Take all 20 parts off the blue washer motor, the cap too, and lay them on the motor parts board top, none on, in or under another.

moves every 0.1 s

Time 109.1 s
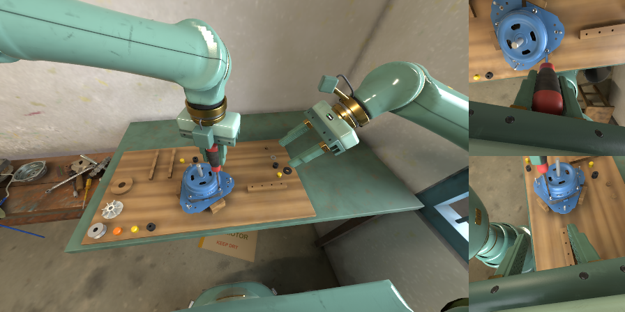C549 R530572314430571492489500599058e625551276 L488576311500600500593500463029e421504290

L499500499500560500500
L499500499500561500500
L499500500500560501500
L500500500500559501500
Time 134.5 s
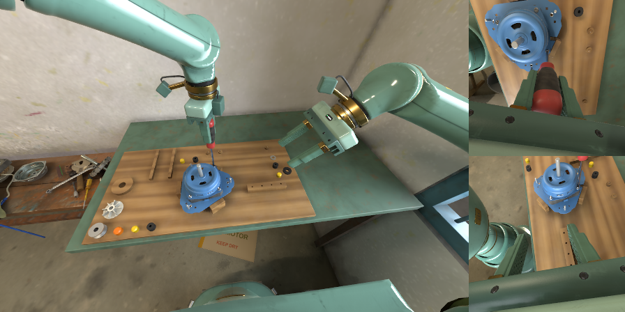C549 R530573314430571492489500599058e625551276 L483578334500600500522500597029e440491284

L501500500500500500500
hold
hold
L500497499500507499500e492503502
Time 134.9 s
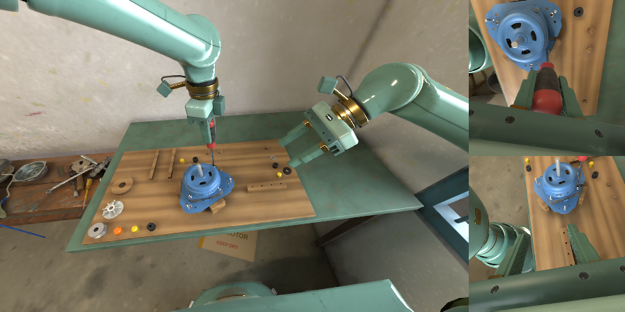C549 R530573314430571492489500599058e625551276 L483578334499600500524501597029e440491284

L500495499500517499500e482509506
L500496498500535499500e468525515
L499499498500551500500e461543522
L497500500500558500500e468544519
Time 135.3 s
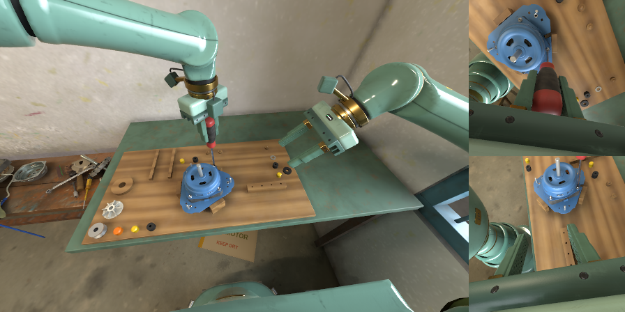C549 R530573314430571492489500599058e625551276 L483576333500600500573500568029e428501290

L497499501500559500500
L499499499500560501500
L500500498500561501500
L499501499500560500500
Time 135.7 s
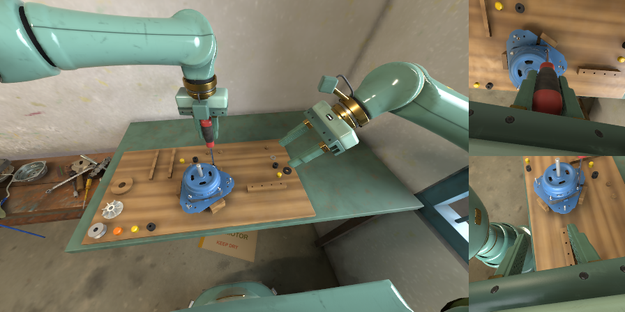C549 R530572314430571492489500599058e625551276 L483576333500600500600500496029e422513294

L498500500500560500500
L499500500500560500500
L499500500500560501500
L499500500500560501500
